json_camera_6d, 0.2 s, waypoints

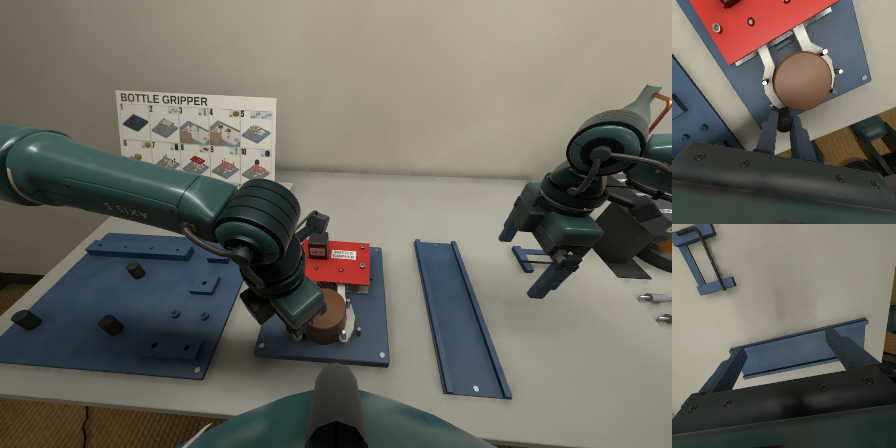R 311 62 442, 0 74 67, -9 66 -74, 110. L -65 140 391, 2 68 73, 71 51 -49, 18. Base. Head 0 42. Camera 1278, 0 -74 -67
{"right": {"position": [0.311, 0.062, 0.442], "rotation": [0.996, 0.062, -0.069, -0.093, 0.665, -0.741], "gripper": 0.110}, "left": {"position": [-0.065, 0.140, 0.391], "rotation": [0.704, -0.526, 0.477, 0.710, 0.507, -0.490], "gripper": 0.018}, "base": [0.000, 0.000, 0.000], "head": [0.001, 0.733]}

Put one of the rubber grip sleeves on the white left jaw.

{"right": {"position": [0.311, 0.062, 0.442], "rotation": [0.996, 0.062, -0.069, -0.093, 0.665, -0.741], "gripper": 0.110}, "left": {"position": [-0.065, 0.144, 0.395], "rotation": [0.704, -0.527, 0.476, 0.710, 0.507, -0.489], "gripper": 0.000}, "base": [0.000, 0.000, 0.000], "head": [-0.002, 0.733]}
